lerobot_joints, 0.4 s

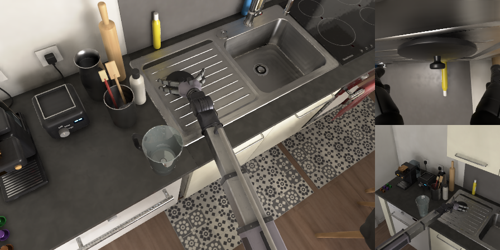R joints 56 138 160 0 -25 -90, 608 -831 53, 50 -75 -42, 83 56 0, 126, tips 18 -100 128, 18 102 129, -18 102 129, -18 -102 129. Torso joints 698. Camera 471 -113 999, 5 -46 -89, -97 -24 7
{"j1.pos": 56.1, "j2.pos": 138.0, "j3.pos": 159.6, "j4.pos": -0.3, "j5.pos": -25.1, "j6.pos": -89.6, "grip.pos": 100, "thumb_x.pos": 18.4, "thumb_y.pos": -100.0, "thumb_z.pos": 127.5, "index_x.pos": 18.4, "index_y.pos": 101.8, "index_z.pos": 129.1, "middle_x.pos": -18.4, "middle_y.pos": 101.9, "middle_z.pos": 128.8, "ring_x.pos": -18.4, "ring_y.pos": -102.1, "ring_z.pos": 128.7, "t1.pos": 697.7}

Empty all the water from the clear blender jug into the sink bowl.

{"j1.pos": 57.7, "j2.pos": 118.7, "j3.pos": 140.0, "j4.pos": 16.7, "j5.pos": -25.0, "j6.pos": -107.5, "grip.pos": 100, "thumb_x.pos": 18.4, "thumb_y.pos": -97.7, "thumb_z.pos": 129.5, "index_x.pos": 18.4, "index_y.pos": 98.8, "index_z.pos": 131.1, "middle_x.pos": -18.4, "middle_y.pos": 98.4, "middle_z.pos": 131.3, "ring_x.pos": -18.4, "ring_y.pos": -98.5, "ring_z.pos": 131.2, "t1.pos": 697.7}
